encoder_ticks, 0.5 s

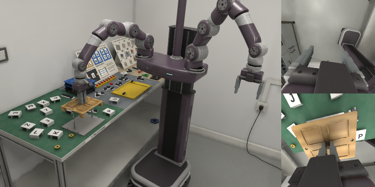R joints 10 57 11 71 0 42 74, 553 -273 160, 0 0 -100, -100 -10 0, 14. L joints 72 21 3 114 0 41 -72, 174 529 323, 0 0 -100, 0 -100 0, 94. Torso joints 845. Base. Camera 1376 717 817, -74 -52 -43, -59 81 4
2160,2694,2171,2852,2052,2522,2893,14,2864,2283,2087,3351,2048,2520,1232,94,845,0,0,2048

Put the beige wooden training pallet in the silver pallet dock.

2159,2704,2173,2846,2052,2517,2894,0,2864,2283,2087,3351,2049,2520,1232,94,845,0,0,2048
